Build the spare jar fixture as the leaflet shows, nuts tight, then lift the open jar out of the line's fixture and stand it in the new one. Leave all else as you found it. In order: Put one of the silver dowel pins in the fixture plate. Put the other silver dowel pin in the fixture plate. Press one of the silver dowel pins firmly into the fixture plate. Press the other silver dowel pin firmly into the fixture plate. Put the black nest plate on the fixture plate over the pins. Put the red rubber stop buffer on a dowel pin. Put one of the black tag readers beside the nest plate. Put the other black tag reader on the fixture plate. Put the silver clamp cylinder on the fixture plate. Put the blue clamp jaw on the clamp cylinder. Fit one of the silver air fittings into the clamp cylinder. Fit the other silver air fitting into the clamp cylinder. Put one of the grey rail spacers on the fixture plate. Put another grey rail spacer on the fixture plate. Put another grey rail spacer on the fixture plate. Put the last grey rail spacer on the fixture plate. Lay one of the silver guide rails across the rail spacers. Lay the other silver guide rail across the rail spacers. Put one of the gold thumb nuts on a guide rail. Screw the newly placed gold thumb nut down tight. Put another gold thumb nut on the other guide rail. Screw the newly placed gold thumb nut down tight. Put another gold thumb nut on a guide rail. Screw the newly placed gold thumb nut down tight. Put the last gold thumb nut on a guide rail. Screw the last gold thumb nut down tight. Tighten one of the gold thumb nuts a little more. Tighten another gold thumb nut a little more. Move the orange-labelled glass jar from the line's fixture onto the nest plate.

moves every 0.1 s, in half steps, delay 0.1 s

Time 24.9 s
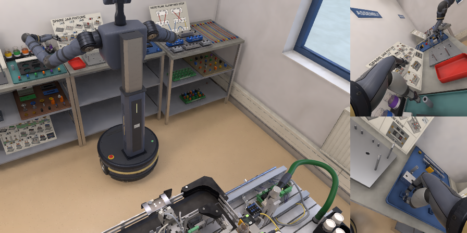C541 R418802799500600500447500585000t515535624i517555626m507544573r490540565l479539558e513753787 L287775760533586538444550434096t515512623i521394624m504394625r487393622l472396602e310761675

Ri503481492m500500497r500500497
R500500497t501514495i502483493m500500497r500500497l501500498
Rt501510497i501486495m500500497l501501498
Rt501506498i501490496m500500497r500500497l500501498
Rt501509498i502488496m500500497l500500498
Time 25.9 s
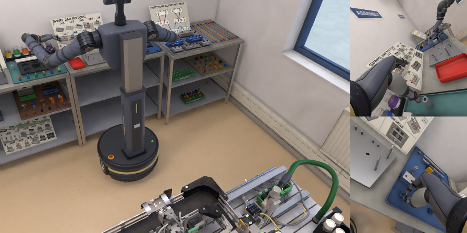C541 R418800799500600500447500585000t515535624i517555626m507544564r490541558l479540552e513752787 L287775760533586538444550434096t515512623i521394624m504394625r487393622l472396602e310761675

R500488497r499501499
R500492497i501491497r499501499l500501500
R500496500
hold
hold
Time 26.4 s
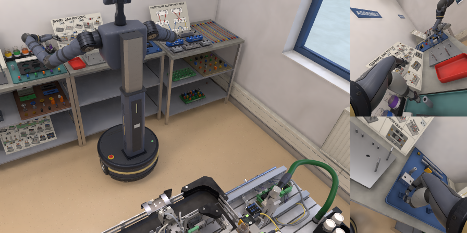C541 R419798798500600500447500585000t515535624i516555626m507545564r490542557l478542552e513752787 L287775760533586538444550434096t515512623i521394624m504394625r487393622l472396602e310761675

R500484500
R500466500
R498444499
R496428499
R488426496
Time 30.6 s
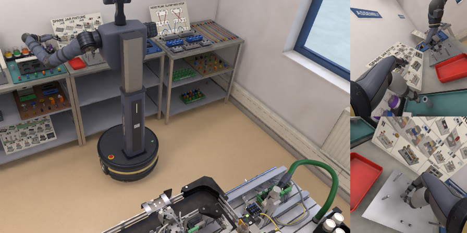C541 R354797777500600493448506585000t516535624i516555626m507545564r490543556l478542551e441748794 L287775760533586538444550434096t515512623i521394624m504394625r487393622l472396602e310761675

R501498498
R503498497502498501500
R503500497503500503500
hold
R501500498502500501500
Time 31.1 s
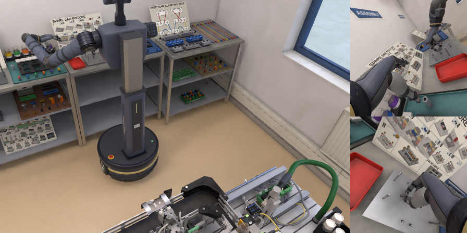C541 R355798776498600495447503585000t516535624i516555626m507545564r490543556l478542551e442749794 L287775760533586538444550434096t515512623i521394624m504394625r487393622l472396602e310761675

R500502500
R502504501
R502506501
R502506501
R500506500
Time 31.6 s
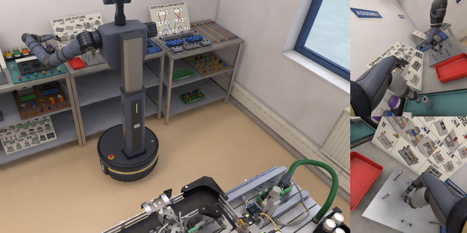C541 R355799776498600496447503585000t516535624i516555626m507545564r490543556l478542551e442749794 L287775760533586538444550434096t515512623i521394624m504394625r487393622l472396602e310761675

R500508500
R500508500
R500508500t500509498i501490497
R501510498t501510497i502488496m500500499
R501500498t501512497i502486495
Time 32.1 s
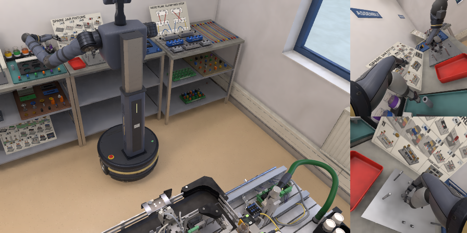C541 R355799777497600496447502585000t515536624i516555626m507545564r490543556l478542551e442749794 L287775760533586538444550434096t515512623i521394624m504394625r487393622l472396602e310761675

R501498498
hold
Rt501512496
hold
hold
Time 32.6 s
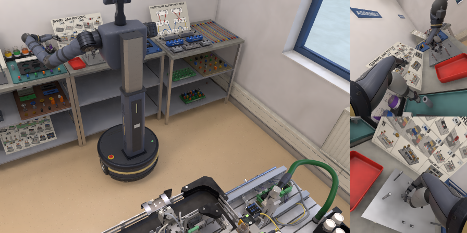C541 R355799776498600496447503585000t515536624i516554626m507545563r490543556l478542551e442749794 L287775760533586538444550434096t515512623i521394624m504394625r487393622l472396602e310761675

R501498498502500501500t501506498i502491497
R501498498503500503500
R500498500506500502500
R502498501506500502500m500500501e498486506
R500498500505500504500
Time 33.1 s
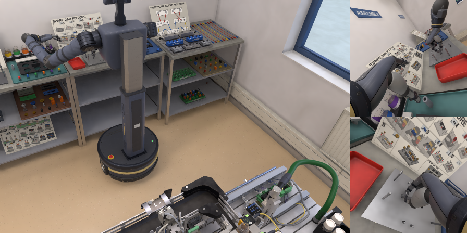C541 R355799776497600499447499585000t516535624i517554626m507545563r490543556l478542551e442748795 L287775760533586538444550434096t515512623i521394624m504394625r487393622l472396602e310760675

R500498500505500504500e498484506
R501500498505500504500
R501500498505500504500
hold
hold
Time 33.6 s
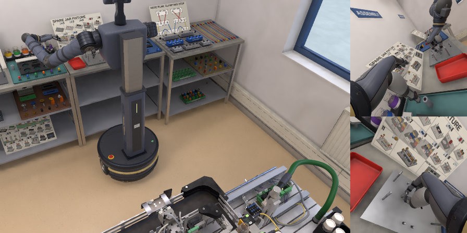C541 R355799776493600503447494585000t516535624i517554626m507545564r490543556l478542551e441746795 L287775760533586538444550434096t515512623i521394624m504394625r487393622l472396602e310760675

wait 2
R500504500
R500506500
R501508498
R501508498
R503510500t501509497i501490496
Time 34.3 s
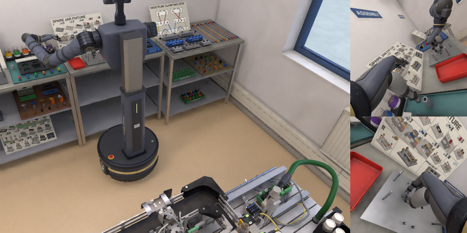C541 R355800776493600503447494585000t516535624i517554626m507545564r490543556l478542551e442747795 L287775760533586538444550434096t515512623i521394624m504394625r487393622l472396602e310760675

R503510500t501511497i501488496m500500499
R500500500t502514496i502486495
Rt502515495i502486494
hold
hold
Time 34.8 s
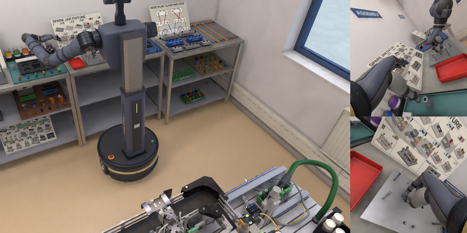C541 R355800776493600503447494585000t516535624i516554626m507545563r490543556l478542551e442747795 L287775760533586538444550434096t515512623i521394624m504394625r487393622l472396602e310760675

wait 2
Rt501512496i502487495
R501504498t501511497i502488496
R501508498t501512496i502487495
R500512500t502513496i503485495
Rt502516494i503482493
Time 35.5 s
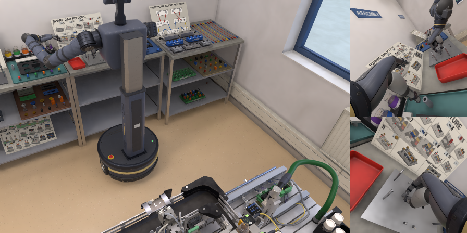C541 R355801776493600503447493585000t516536624i516554626m507545563r490543556l478542551e442747795 L287775759533586538444550434096t515512623i521394624m504394625r487393622l472396602e310760675

R503512500t503519493i504480491
R501514498t503521491i504477489
Rt503523490i505475487
R501514498t503526489i505473486
hold
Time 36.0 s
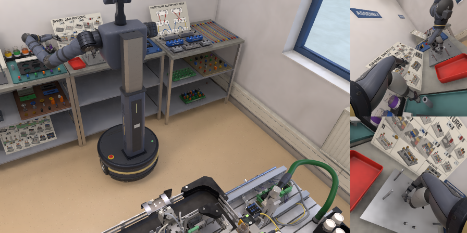C541 R355801776492600503447493585000t516537623i516554625m507545563r490543556l478542551e442747795 L287775759533586538444550434096t515512623i521394624m504394625r487393622l472396602e310760675

Rt503525489i505473486
hold
R499510492500498500500t505517492i504476487
hold
Rt504495504i499506502m499499511r500498510l501497509
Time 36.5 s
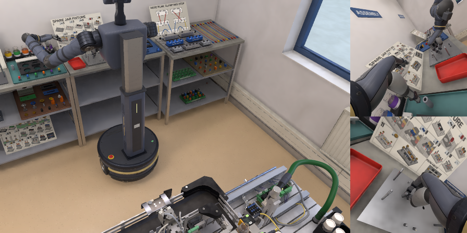C541 R355802777492600504447493585000t511546620i518548624m507545563r490543556l478542551e442748795 L287775760533586538444550434096t515512623i521394624m504394625r487393622l472396602e310760675

Rt504496504
hold
R500498500t503500501i500499500r500500502l500500502
R498498499t503497501i499500500r500500501
R498500496t503491501i499506500
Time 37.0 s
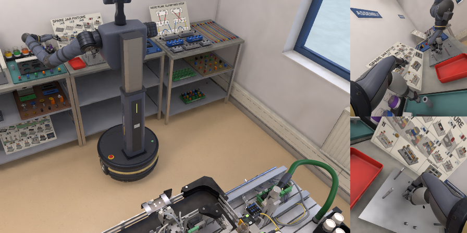C541 R355803777493600504447493585000t512543624i517554626m506544574r490541566l479539560e442748795 L287775760533586538444550434096t515512623i521394624m504394625r487393622l472396602e310760675

Rt503487501i499510500
R501498496t503487501i499510500
Rt503490500
Rt500496500
Rt500499500
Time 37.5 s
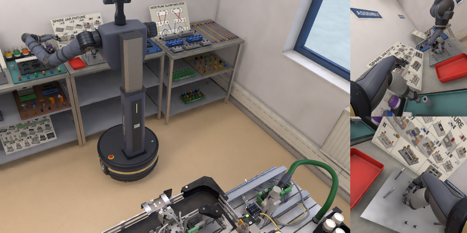C541 R355802776493600504447493584011t515528625i515564626m506544574r490541566l479539559e442748795 L287775759533586538444550434096t515512623i521394624m504394625r487393622l472396602e310760675

hold
R500498500t500501500
R500484500
R500466500
R499440502
R503418503
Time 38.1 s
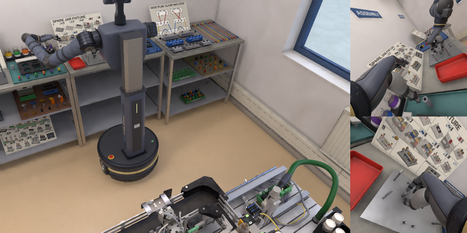C541 R355797776493600503447493585011t515528625i515564626m506544574r490541566l479539559e441744796 L287775760533586538444550434096t515512623i521394624m504394625r487393622l472396602e310760675

R515422507498500499500
R530442514
R551470523500500497500e546488522
R569490532498500496500
R579502536497500495500
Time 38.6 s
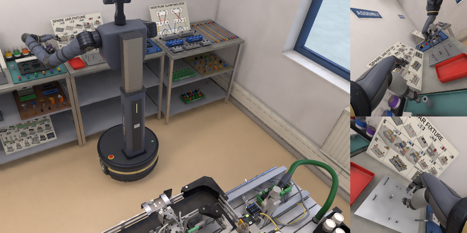C541 R364782780494600503447494585011t515528625i515564626m506544574r490541566l479539559e451737802 L287775760533586538444550434096t515512623i521394624m504394625r487393622l472396602e310760675

R582502535
R582500535498500496500
R582498535498500496500
R579498536498500496500
R578500537498500496500
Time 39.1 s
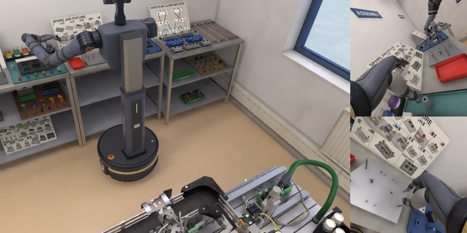C541 R387782790497600501447498585011t515528625i515564626m506544574r490541566l479539559e476734806 L287775760533586538444550434096t515512623i521394624m504394625r487393622l472396602e310760675

R578504537498502496500
R578508537498502496500
R580508534
R583504531
R585506528
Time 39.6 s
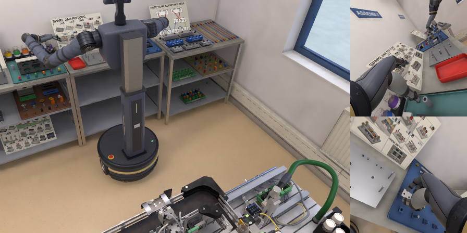C541 R409783800500600500448500585011t515528625i515564626m506544574r490541566l479539559e503729801 L287775760533586538444550434096t515512623i521394624m504394625r487393622l472396602e310760675

R585510528
R581512530
R574516529
R549528519
R524542509
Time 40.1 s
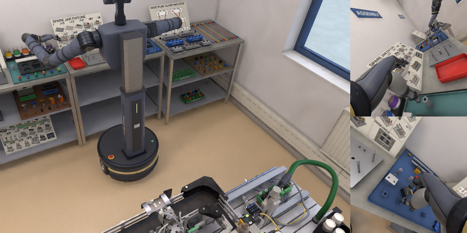C541 R431787808500600500448500585011t515528625i515564626m506544574r490541566l479539559e524724790 L287775760533586538444550434096t515512623i521394624m504394625r487393622l472396602e310760675

R506542502
R500532500
R498516499
R500504500
R500500500
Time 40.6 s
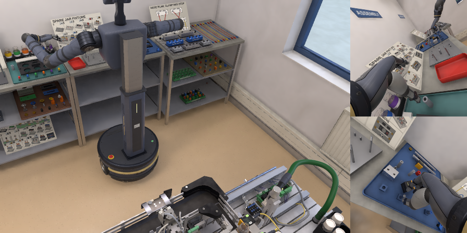C541 R432795808500600500447500585011t515528625i515564626m506544574r490541566l479539559e524726789 L287775760533586538444550434096t515512623i521394624m504394625r487393622l472396602e310760675

hold
hold
R500504500
R502508501
R503510500
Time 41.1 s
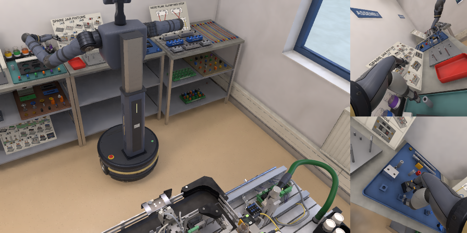C541 R432796808500600500447500585011t515528625i515564626m506544574r490541566l479539559e524726789 L287775760533586538444550434096t515512623i521394624m504394625r487393622l472396602e310760675

R501514498
R501518498
R501518498
R501516498
R503514500
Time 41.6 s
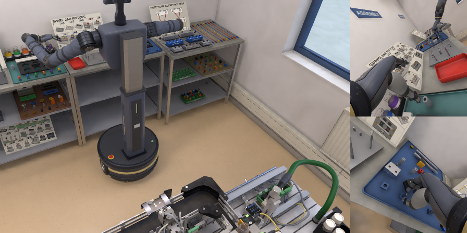C541 R432800808500600500448500585011t515528625i515564626m506544574r490541566l479539559e523728789 L287775760533586538444550434096t515512623i521394624m504394625r487393622l472396602e310760675

R503508500
R501504498
hold
hold
Rt500505500i500495500
Rt500506500i500494500
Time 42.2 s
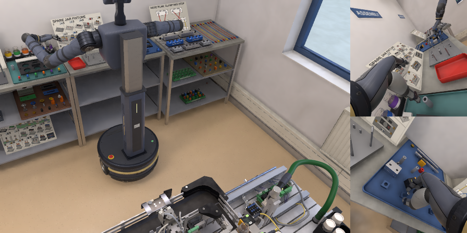C541 R433801808500600500448500585010t515528625i515564626m506544574r490541566l479539559e523728789 L287775760533586538444550434096t515512623i521394624m504394625r487393622l472396602e310760675

Rt500506500i501493500
Rt500506500i501493500
Rt500506500i501493500
Rt500502499i500497499
Rt500505498i501493497m501500499r500500499l500500499
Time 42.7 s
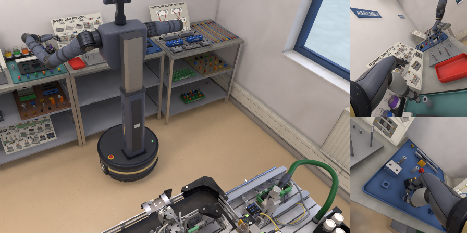C541 R433801808500600500447500585000t515535625i516557627m506544574r490541566l479539559e523728789 L287775760533586538444550434096t515512623i521394624m504394625r487393622l472396602e310760675

Rt501507497i502491496m501500497r500500497l501500497
Rt501510497i501494497
Rm500500497r500500497
Rm500500497r500500497l501500497
Rt501507498i501492497m500500497
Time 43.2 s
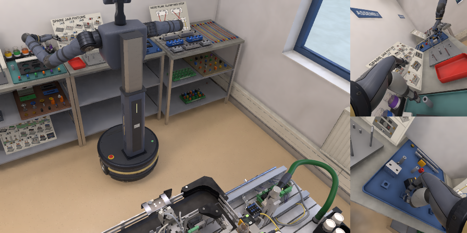C541 R433801808500600500448500585000t515536624i516556626m507544570r490540563l479539557e523728789 L287775760533586538444550434096t515512623i521394624m504394625r487393622l472396602e310760675

Rm500500497r500500497
R500498500m500500497r500500497l500501498
R500486500
R500468500m500500497r500501498
R494450498499498502500
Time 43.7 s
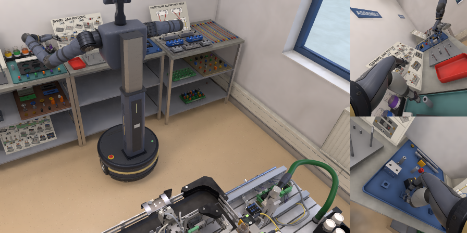C541 R433799808500600500448500585000t515536624i516556626m507544566r490540559l479540553e524727789 L287775760533586538444550434096t515512623i521394624m504394625r487393622l472396602e310760675

R485436493l500501499
R466440485500500500500
R445450479r500501499
R435456476
R430456475e425504545
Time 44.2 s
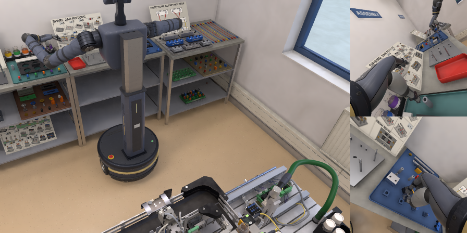C541 R424784804499600500447500585000t515536624i516556626m507544564r490542558l479541552e516727795 L287775760533586538444550434096t515512623i521394624m504394625r487393622l472396602e310760675

R432462473
R432470473
R426482477498500499500
R421490480
R418494478498500499500
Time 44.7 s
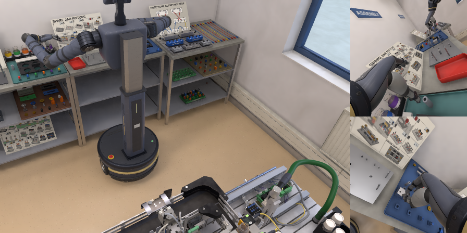C541 R404776797500600499447501585000t515536624i516556626m507544564r490542558l479541552e491729805 L287775760532586538444550434096t515512623i521394624m504394625r487393622l472396602e310760675

R418496475498500499500
R419496473498500499500
R420498474498500499500
R428510475497500500500
R438524478
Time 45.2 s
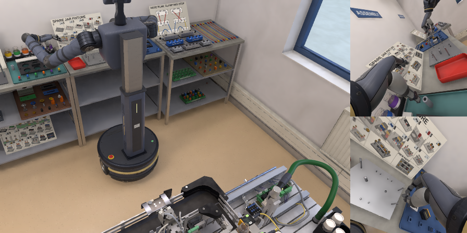C541 R381776790502600497447503585000t515536624i516556626m507544564r490542558l479541552e465731806 L287775760533586538444550434096t515512623i521394624m504394625r487393622l472396602e310760675

R460544486
R482560493500500500500
R496564499
R500560500
R503548500
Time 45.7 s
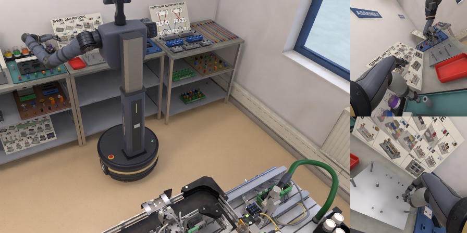C541 R374790788502600496447505585000t515536624i516556626m507544564r490542558l479541552e459739804 L287775760533586538444550434096t515512623i521394624m504394625r487393622l472396602e310760675

R503532500
R503516500
R502504501t502508498i501493498
hold
hold
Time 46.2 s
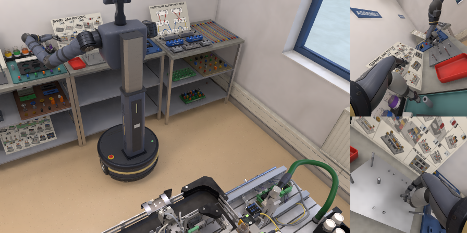C541 R374796788502600496447504585000t515536624i516556626m507544564r490542558l479541552e460741803 L287775760533586538444550434096t515512623i521394624m504394625r487393622l472396602e310760675

hold
R500502500
R497504500500500497500
R498506499
R498506499500500497500
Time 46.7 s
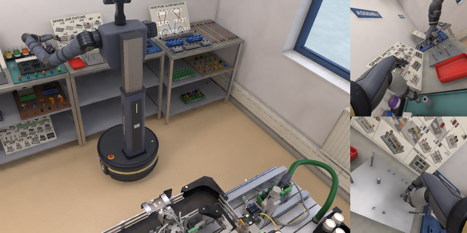C541 R374797788503600496447505585000t515536624i516557626m507544564r490542558l479541552e459741803 L287775760533586538444550434096t515512623i521394624m504394625r487393622l472396602e310760675

R498506499
R500506500500500497500
R502508501
R502508501
R500508500
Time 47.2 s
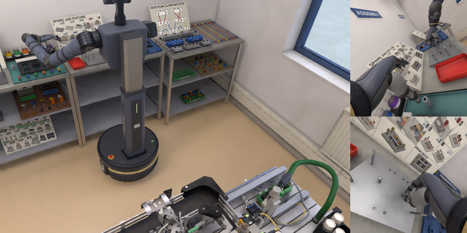C541 R373799788505600496447506585000t515536624i516557626m507544564r490542558l479541552e458741803 L287775760533586538444550434096t515512623i521394624m504394625r487393622l472396602e310760675

R501508498
R501510498
R503512500
R500498500
hold
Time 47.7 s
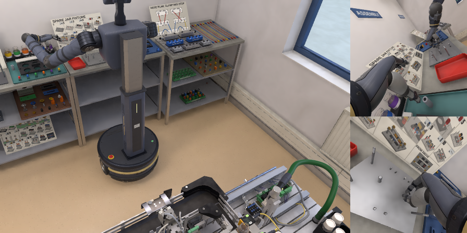C541 R374800788505600496448506585000t516536624i516556626m507544564r490542558l479541552e458742802 L287775759533586538444550434096t515512623i521394624m504394625r487393622l472396602e310760675

R500498500
hold
hold
hold
Rt500504498i501495498
R503498500t500501500i500499500
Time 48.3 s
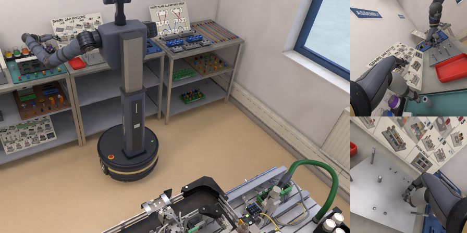C541 R374800788505600496447506585000t516536625i516556626m507544564r490542558l479541552e458742802 L287775760533586538444550434096t515512623i521394624m504394625r487393622l472396602e310760675

Rt500499500i500501500
Rt500498500i500503500
Rt500497500i499503500
R500500500t500495500i499506500m500500501r500500501l500500501
Rt500495500i499506500m500499505r500500502l500499502
